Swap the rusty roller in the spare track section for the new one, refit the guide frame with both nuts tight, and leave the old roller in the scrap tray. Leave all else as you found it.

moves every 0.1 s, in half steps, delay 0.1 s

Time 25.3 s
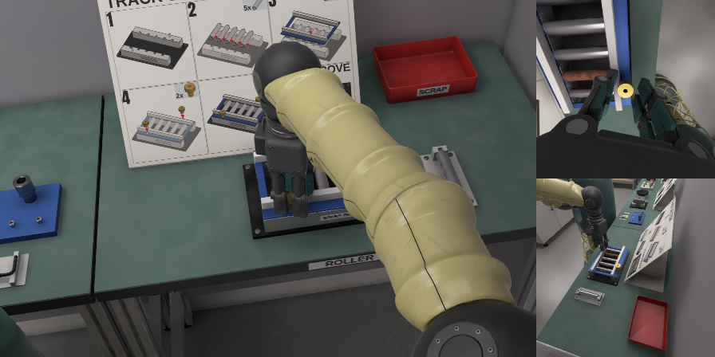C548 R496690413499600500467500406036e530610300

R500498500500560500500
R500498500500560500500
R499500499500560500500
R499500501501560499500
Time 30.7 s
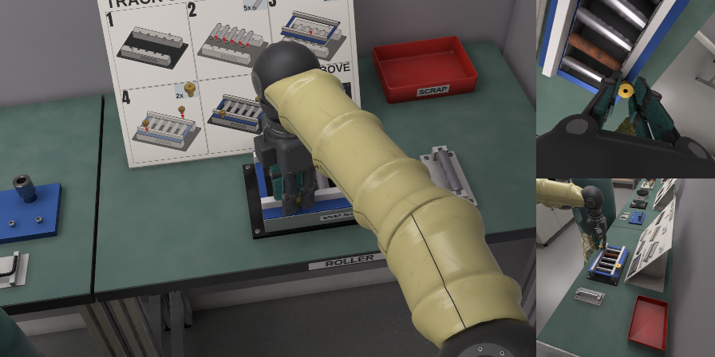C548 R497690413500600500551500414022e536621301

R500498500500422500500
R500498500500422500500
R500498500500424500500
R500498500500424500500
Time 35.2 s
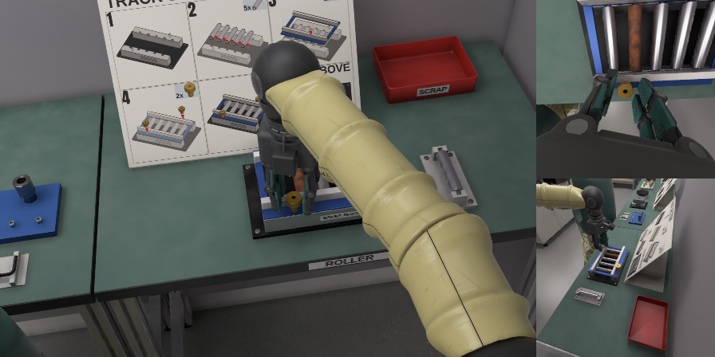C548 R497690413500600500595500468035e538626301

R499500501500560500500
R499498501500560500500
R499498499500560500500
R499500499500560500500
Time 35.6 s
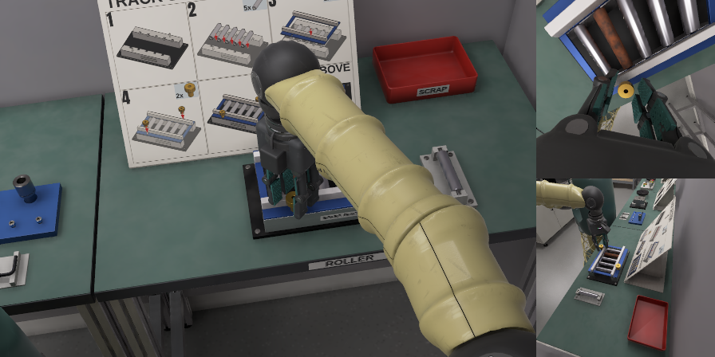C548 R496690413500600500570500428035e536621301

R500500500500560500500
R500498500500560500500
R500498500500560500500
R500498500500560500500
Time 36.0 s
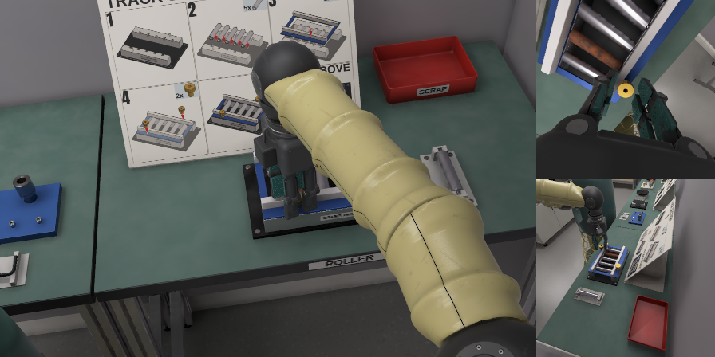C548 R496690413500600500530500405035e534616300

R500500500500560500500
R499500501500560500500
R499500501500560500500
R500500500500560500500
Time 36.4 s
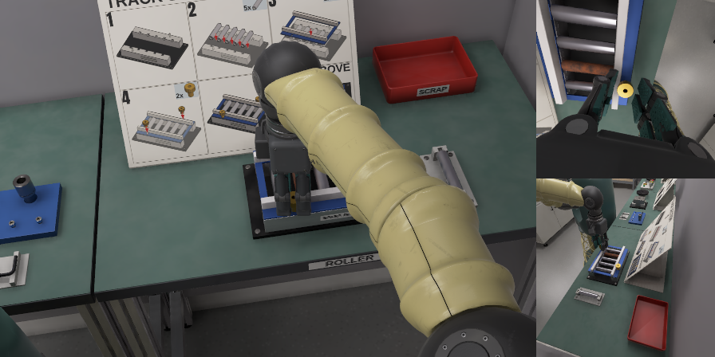C548 R496690413499600500484500401035e531611300

R500498500500558500500
R500498500500558500500
R499498501500560500500
R500500500500560500500
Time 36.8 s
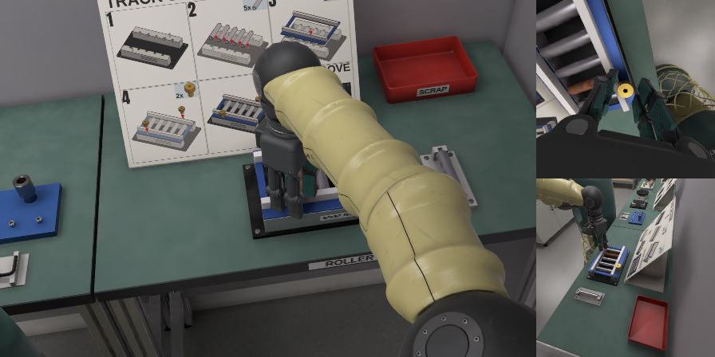C548 R497690413499600500442500419035e527605300

R500500500500560500500
R499500499500560500500
R500498500501560499500
R499498501500560500500
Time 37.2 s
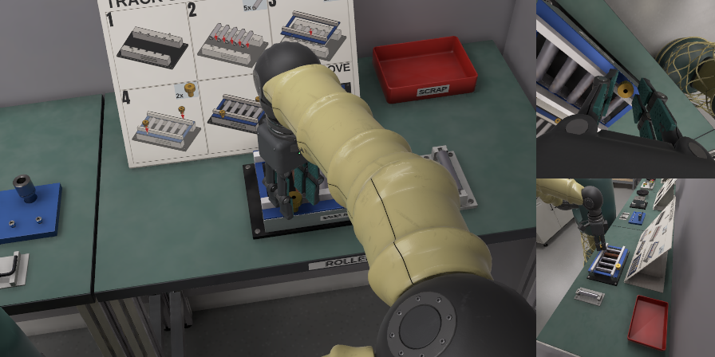C548 R497690413499600500411500454035e523599300

R497500500500560500500
R499500501499558499500
R500498500500550500500
R500500500500526500500
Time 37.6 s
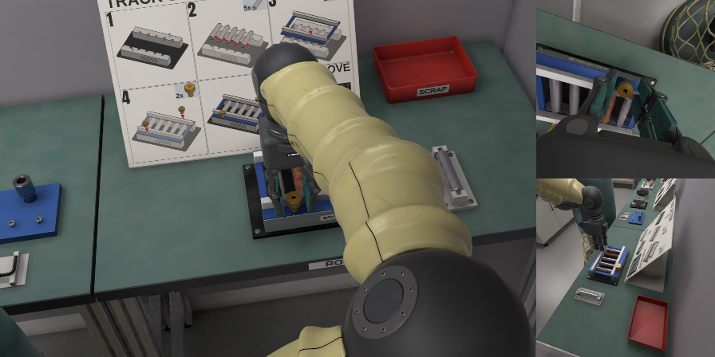C548 R496690413500600500400500497035e518593301

R499500499500506500500
R500500500
hold
hold
hold
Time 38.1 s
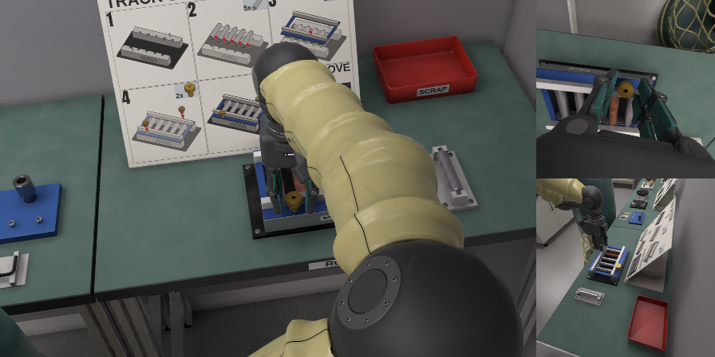C548 R497690413500600501400500504035e517593301

hold
R500500500500500500465
hold
hold
hold
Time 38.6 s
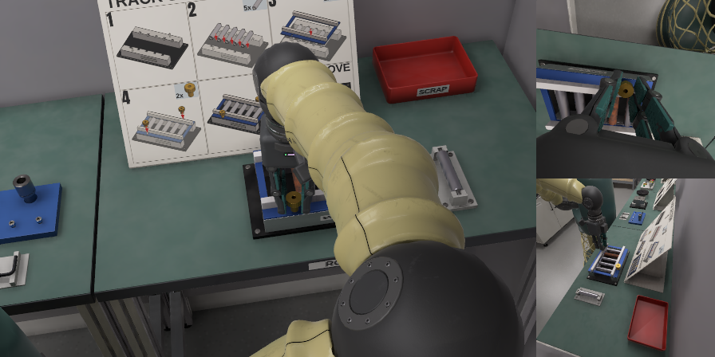C548 R497690413499600501400499504022e517593301

R499498501
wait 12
R500498500
hold
hold
R500498500500488500500
R500498500500458500500
R500498500500434500500
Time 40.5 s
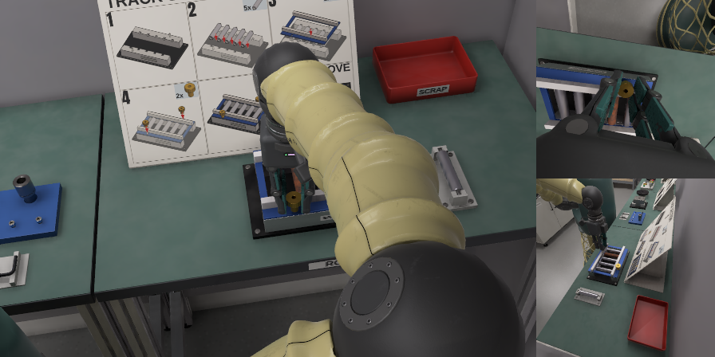C548 R497690413499600500400499496022e519595301

R500498500500426500500
R500498500500426500500
R500498500500426500500
R500498500500424500500
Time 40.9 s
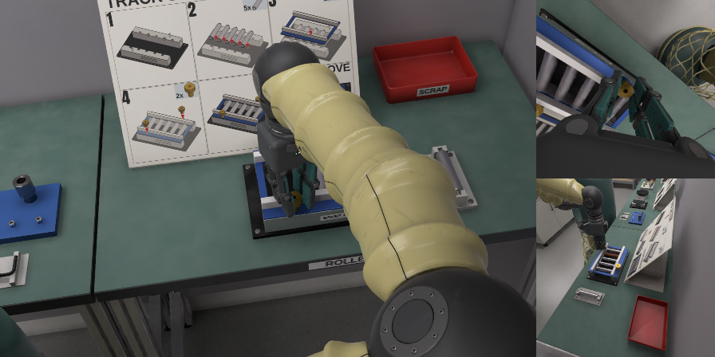C548 R497690413499600500418500443022e525603300

R500498500500424500500
R500498500500426500500
R500498500500426500500
R500498500500424500500
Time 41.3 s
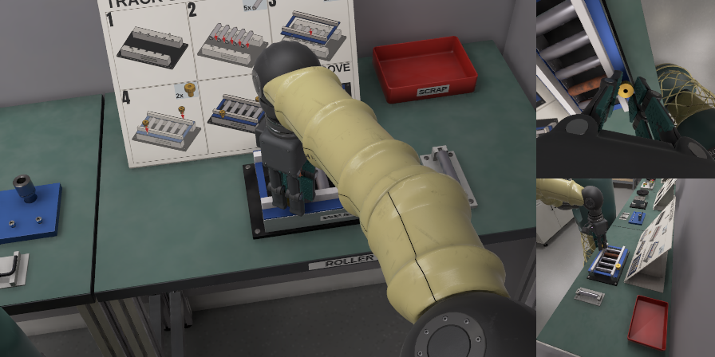C548 R497690413500600500462500407022e530611300

R499498499500424500500
R499498499500438500500
R499498499500466500500
hold
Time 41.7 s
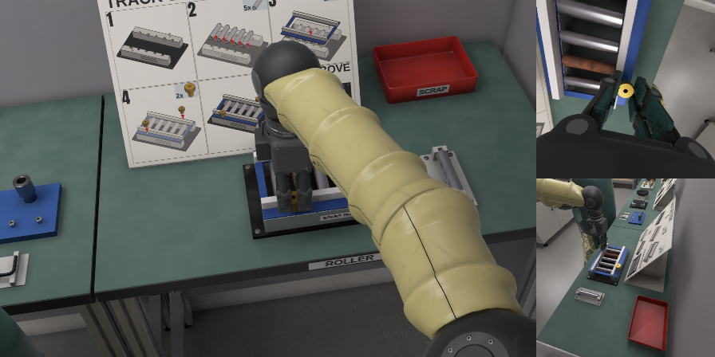C548 R497690413500600500512500401022e533616300

hold
R500500500500500500500
hold
R500500500500500500500
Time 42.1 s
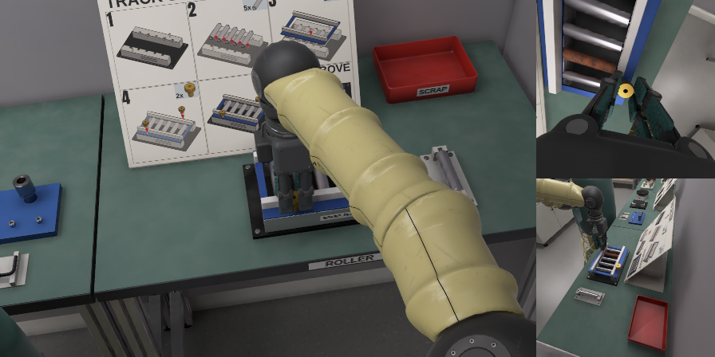C548 R497690413500600500514500401022e533616300

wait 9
R500500500500502500500
hold
hold
hold
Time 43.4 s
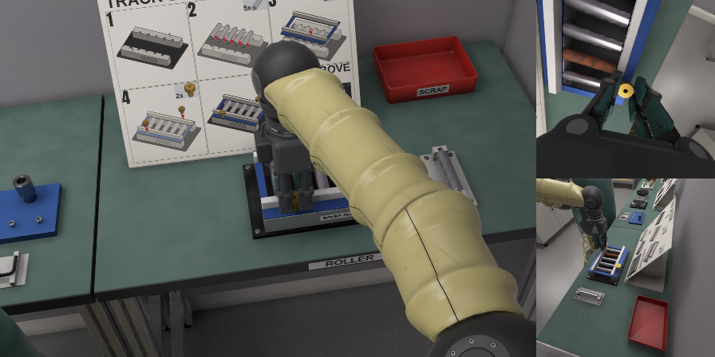C548 R497690413500600500514500401022e533616300

hold
hold
hold
R500500500500500500514
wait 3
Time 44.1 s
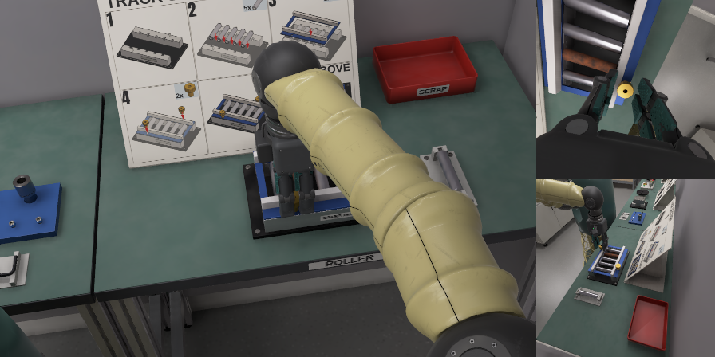C548 R497690413500600500514500401036e533616300

hold
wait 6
R497500500500500500464
hold
R500498500
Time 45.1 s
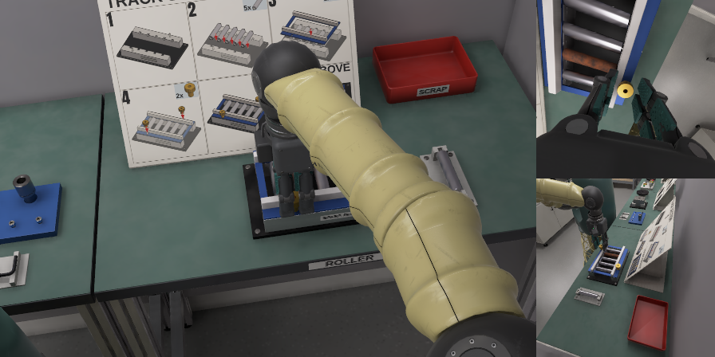C548 R497690413500600500514500401023e533616300

hold
hold
hold
hold
hold
hold
hold
hold
R499498501
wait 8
R500498500500498500500
R500498500500486500500
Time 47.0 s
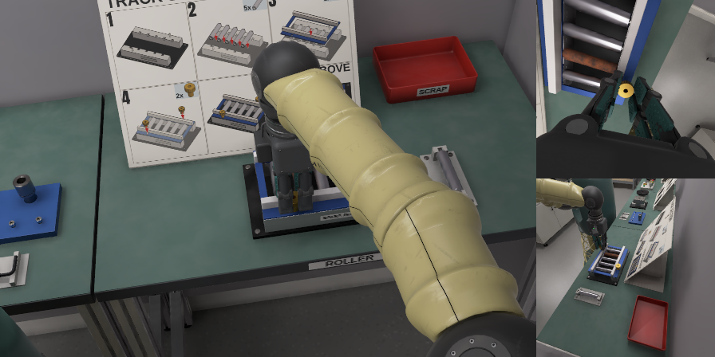C548 R497690413500600500514500401022e533616300

R500498500500474500500
R499498501500470500500
R499498501500470500500
R499498499500470500500
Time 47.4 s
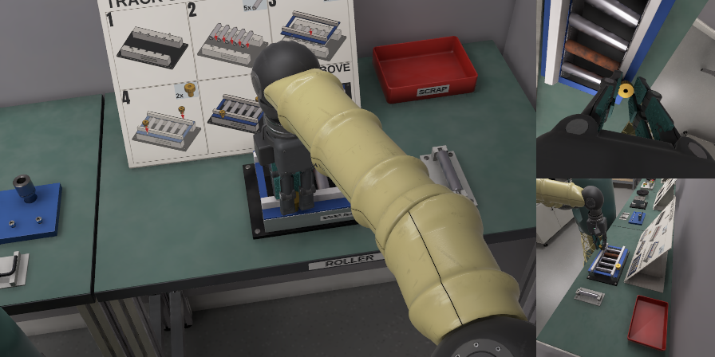C548 R497690413500600500532500405022e535618300

R499498499500470500500
R499498499500470500500
R500498500500470500500
R500498500500470500500
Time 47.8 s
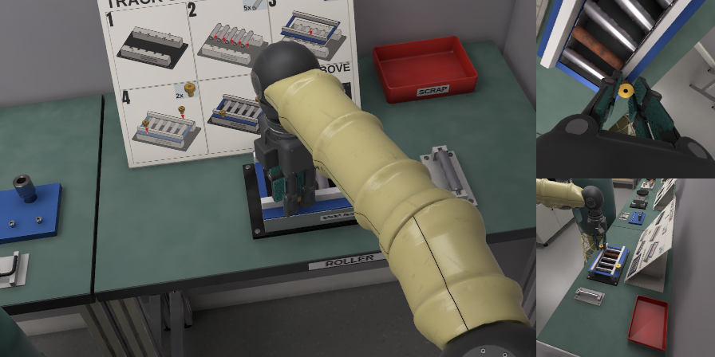C548 R497690413500600500553500415022e536620301

R500498500500470500500
R500498500500470500500
R500498500500470500500
R500498500500470500500
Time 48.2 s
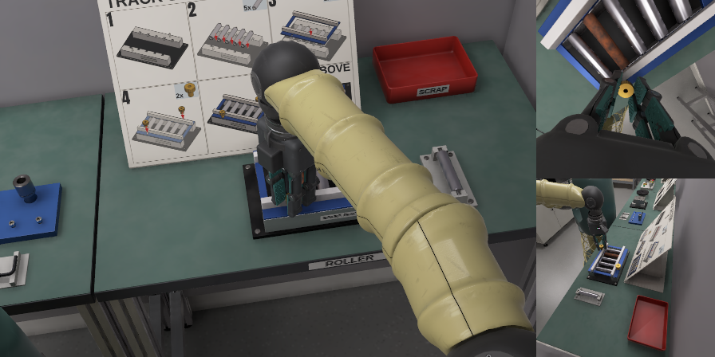C548 R497690413500600500571500430022e537623301

R500498500500470500500
R500498500500470500500
R500498500500470500500
R500498500500470500500
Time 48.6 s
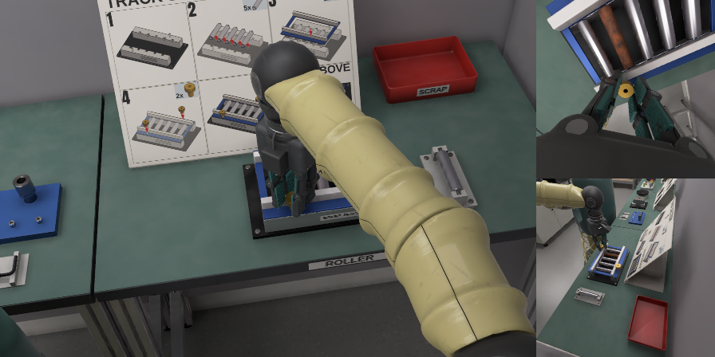C548 R497690413500600500586500448022e538625301

R500498500500474500500
R500498500500484500500
hold
hold
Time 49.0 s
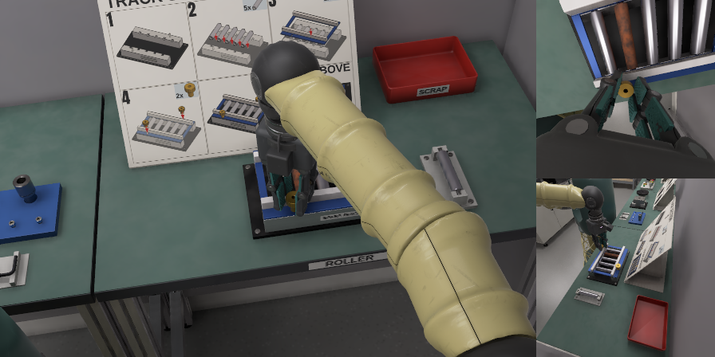C548 R497690413500600500593500463022e539626301

R500500500500500500514
R500500500500500500513
hold
hold
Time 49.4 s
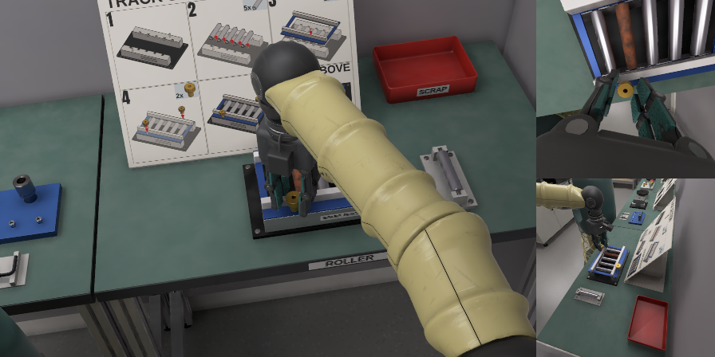C548 R497690413500600500593500463035e539626301

hold
hold
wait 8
R499500501500506500500
R499500501500528500500
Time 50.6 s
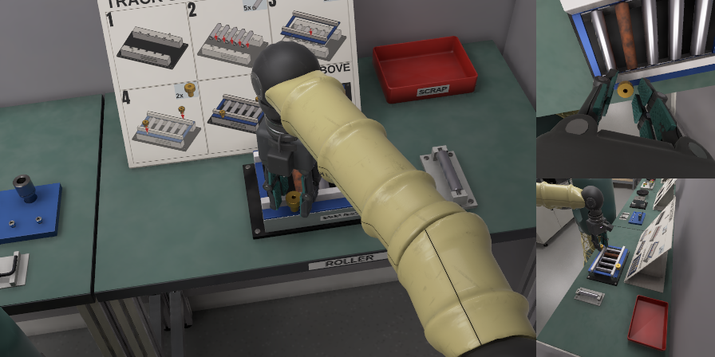C548 R497690413500600500593500462036e538626301

R500498500500550500500
R500498500500560500500
R500500500500560500500
R499500501500560500500
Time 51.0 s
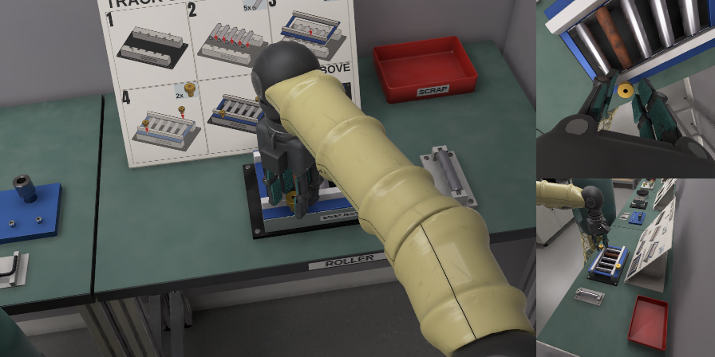C548 R497690413500600500572500431035e536622301

R497500500500560500500
R499498499499560499500
R500498500499560499500
R501498501500560500500
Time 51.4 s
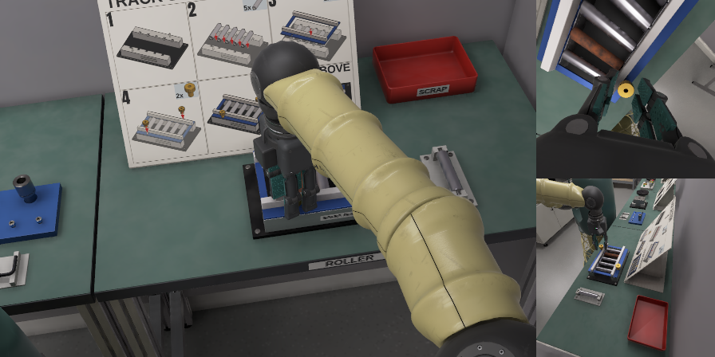C548 R496690413500600499533499406035e534616301

R500500500500560500500
R500500500501560499500
R500498500501558499500
R499498499500558500500
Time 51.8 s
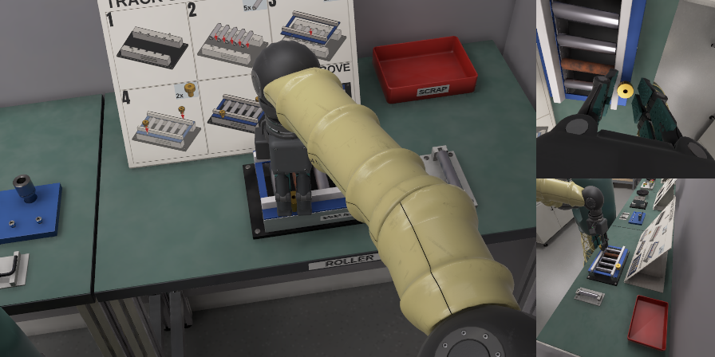C548 R497690413500600499487500401035e531611300

R500500500500560500500
R500500500500560500500
R499498501500560500500
R499498501500560500500
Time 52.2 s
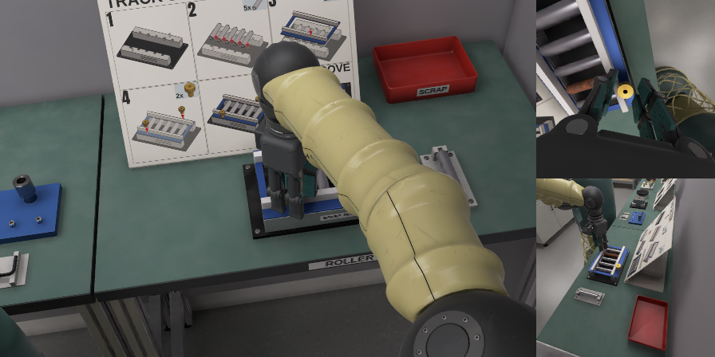C548 R497690413500600499444499417035e527606300

R499498501500560500500
R499500499500560500500
R500500500499560499500
R500500500499560499500
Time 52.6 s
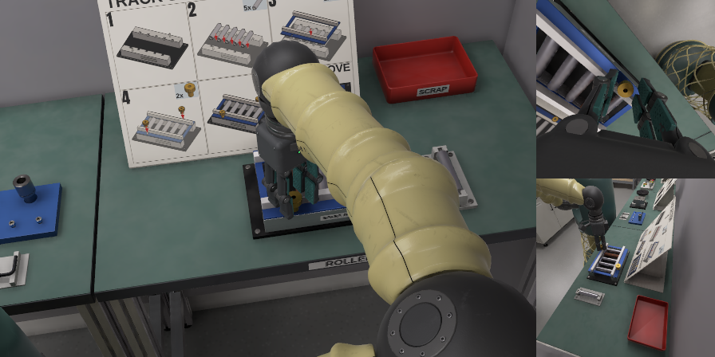C548 R497690413500600499413499451035e523600301

R499498501500558500500
R499498499501558499500
R501500499501560499500
R500500500500560500500
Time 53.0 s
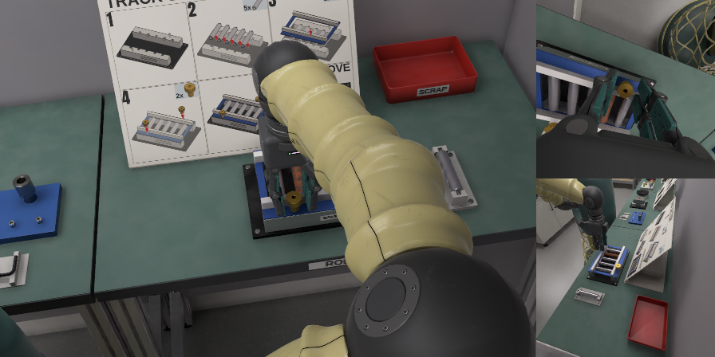C548 R497690413500600499400500495035e518593302

R499500501500560500500
R500498500500554500500
R499498501500532500500
hold
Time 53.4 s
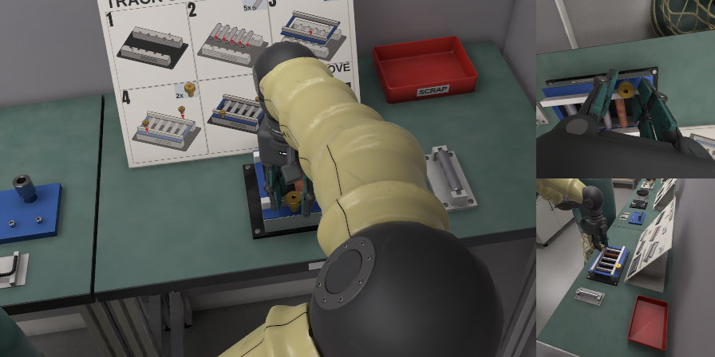C548 R497690413499600500407500536035e513588303

hold
hold
hold
hold
hold
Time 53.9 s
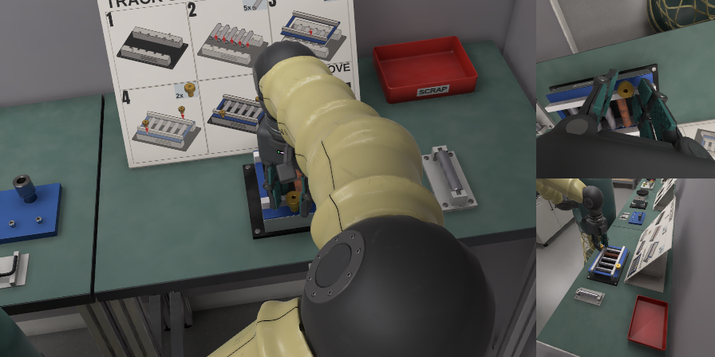C548 R497690413499600499407500537035e513588303

R500500500500500500465
hold
hold
hold
hold
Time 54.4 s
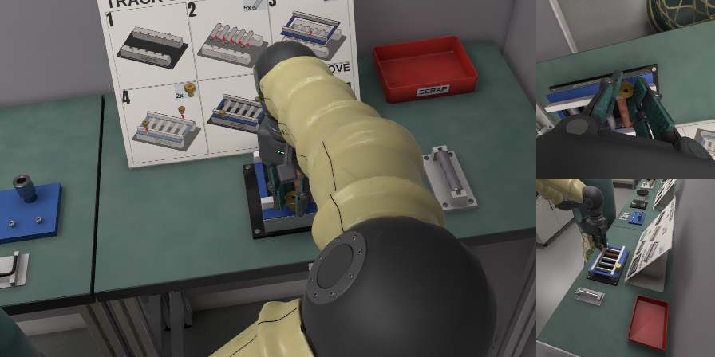C548 R497690413499600500407499537022e513589303

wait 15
R500498500500492500500
R499498501500464500500
R499498501500438500500
R500498500500426500500
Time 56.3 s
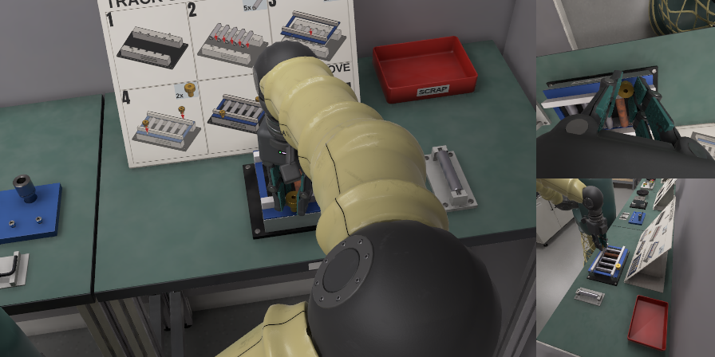C548 R497690413499600499402500520022e516592302

R500498500500424500500
R500498500500424500500
R500498500500426500500
R500498500501426501500
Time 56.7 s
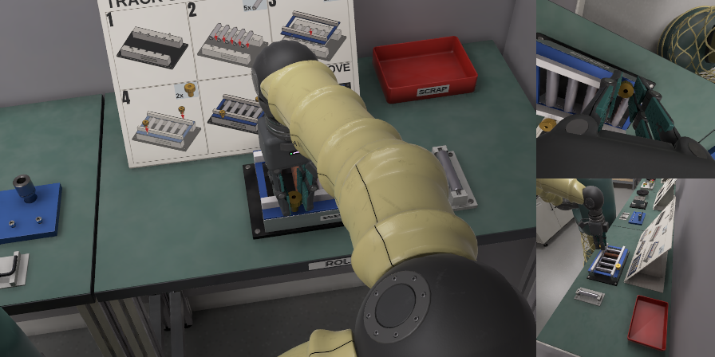C548 R497690413500600499407500462022e523600301

R500498500501424501500
R499498499499424501500
R499498499499426501500
R499498499499426501500
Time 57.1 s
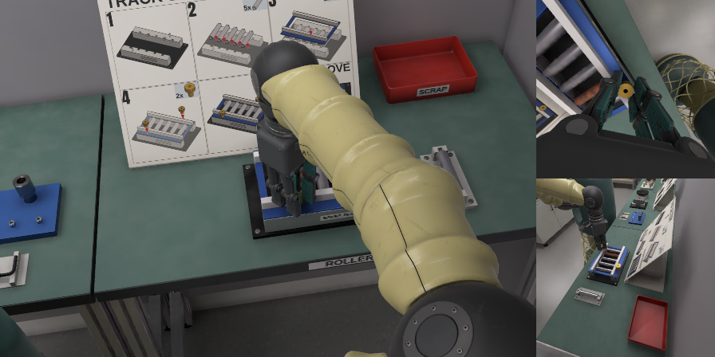C548 R497690413500600499443500418022e529608300

R499498499499424501500
R500498500499424501500
R500498500499426501500
R500498500499426501500
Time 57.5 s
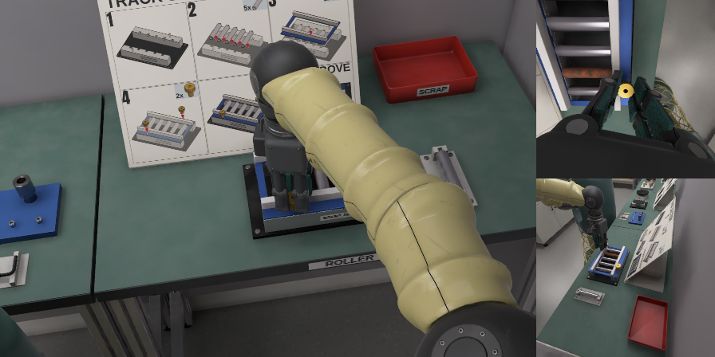C548 R497690413501600499498499400022e533615300

R500500500499424501500
R499500499499424501500
R499500499499424501500
R499500499499426501500
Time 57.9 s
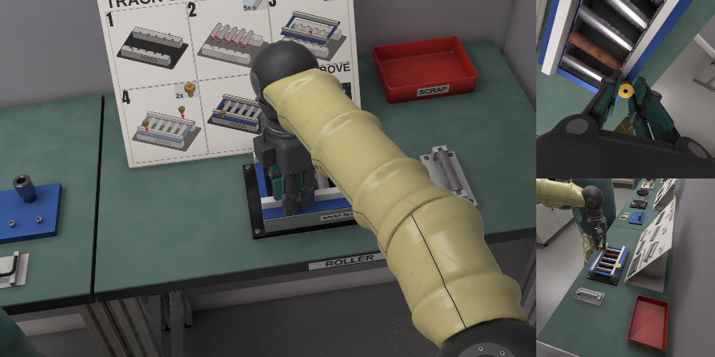C548 R497690413501600500553499415022e536621301

R499500499499426501500
R499498501499424501500
R499498501500424500500
R499498501500426500500
